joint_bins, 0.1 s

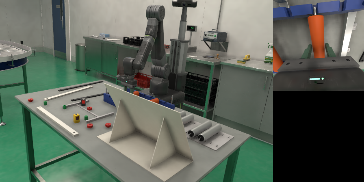R joints -13 27 116 0 37 13, 397 10 50, 0 0 -100, 0 -100 0, 47. Torso joints 456. Base. Camera 1420 1067 569, -69 -66 -31, -71 71 6

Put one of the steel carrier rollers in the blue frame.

128 123 127 128 134 128 125 128 128 128 128
